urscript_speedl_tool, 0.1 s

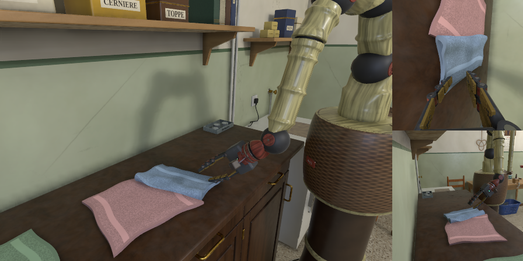R 47 453 742, -65 65 40, -55 -76 35, 49. Camera 493, 0 36 93, 100 1 0

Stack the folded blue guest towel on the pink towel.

speedl(in_tool([0.004, 0.053, -0.035, 0.00, 0.00, 0.00]), a=5)
rq_move(162)
